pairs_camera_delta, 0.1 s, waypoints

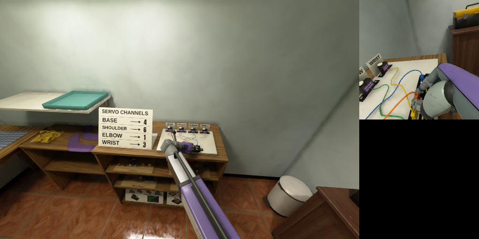R 62 182 905, 10 13 99, 98 14 -12, 0, tips 14 40 122, 16 62 122, 7 33 72, -8 29 64, -17 31 58. Base. Camera 705, 0 -84 -55

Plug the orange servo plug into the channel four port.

position x=+0 y=+3 z=+2 rotation rx=-0.1 ry=+0.1 rz=+0.0 thumb thumb_x=+1 thumb_y=+10 thumb_z=-4 index index_x=+1 index_y=-7 index_z=-1 middle middle_x=+0 middle_y=+0 middle_z=+0 ring ring_x=-1 ring_y=+0 ring_z=-1 little little_x=+1 little_y=+0 little_z=+1 | base forward=-1 left=+0 turn_left=+0.0
